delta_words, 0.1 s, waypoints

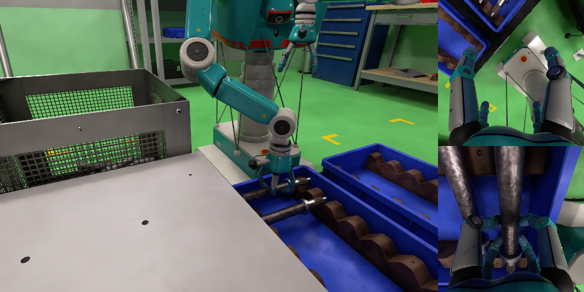R 173 455 627, 0 100 0, 32 0 95, 38, tips 0 -27 122, 24 0 122, 0 24 122, -27 0 122. L 262 134 855, 0 100 0, -90 0 -44, 126, tips 0 73 123, 73 0 123, 0 -73 123, -73 0 123. Camera 745, 0 45 89, 100 -1 0

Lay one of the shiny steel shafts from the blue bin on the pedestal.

R right 2 up 49 near 4 tipaway 0 close 15t500531482i460500470m500460470r543500469 L right 1 away 1 tipaway 0
